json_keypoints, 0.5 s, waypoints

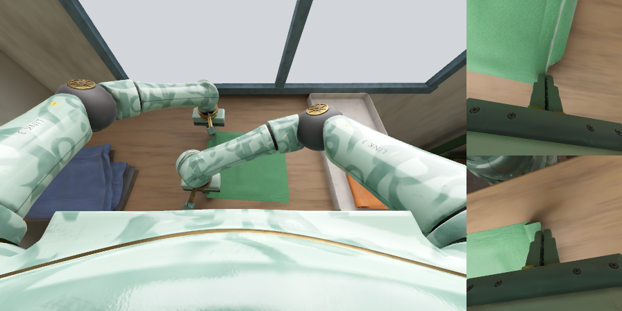R 260 96 827, 0 1 -100, 4 100 1, 3. L 504 87 826, 0 1 -100, 4 100 1, 2. Base. Head 0 64. Camera 105 1 1425, 44 0 -90, 0 -100 0
{"right": {"points": [260.3, 94.0, 946.6, 259.5, 84.2, 826.5, 260.4, 106.8, 826.8]}, "left": {"points": [503.1, 86.4, 945.9, 504.0, 98.3, 826.0, 503.1, 76.4, 825.8]}, "base": [0.0, 0.0, 0.000], "head": [-0.001, 1.118]}

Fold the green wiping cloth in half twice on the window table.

{"right": {"points": [260.8, 49.6, 985.8, 258.3, 43.9, 865.5, 259.3, 65.7, 866.4]}, "left": {"points": [498.4, 43.5, 983.8, 502.1, 58.5, 864.3, 501.2, 37.5, 863.5]}}
